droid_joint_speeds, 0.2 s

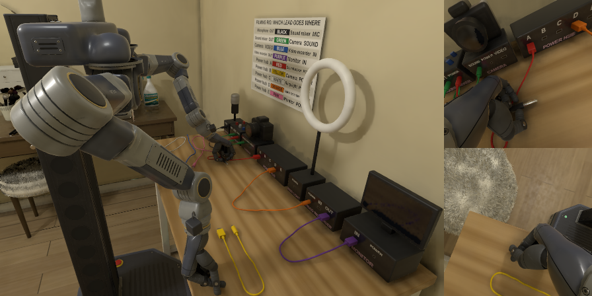R joints 97 94 -141 113 -133 51 51, 252 -495 25, 61 -35 -71, -77 -3 -64, 0, tips 30 55 118, 19 39 120, 6 45 63, -10 43 56, -22 42 51. L joints 37 79 -133 102 -162 48 -56, 455 116 -3, -1 -24 -97, -98 -17 6, 7, tips 18 -31 106, 18 -62 108, 6 -43 74, -10 -40 66, -21 -39 60. Torso joints 583. Base. Camera 131 -900 567, 27 87 -43, 96 -29 0

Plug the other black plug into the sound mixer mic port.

[0.00, 0.00, 0.00, 0.00, 0.00, 0.00, 0.00, 1.00, 0.000, 0.000, 0.000, 0.000, 0.000, 0.000, 0.000, 0.000, 0.000, 0.000, 0.000, 0.000, 0.000, 0.000, 0.000, 0.00, 0.00, 0.00, 0.00, 0.00, 0.00, 0.00, 0.97, 0.000, -0.027, 0.000, 0.000, 0.023, 0.001, 0.000, 0.000, 0.000, 0.000, 0.000, 0.000, 0.000, 0.000, 0.000, 0.000, 0.000, 0.000, 0.00]
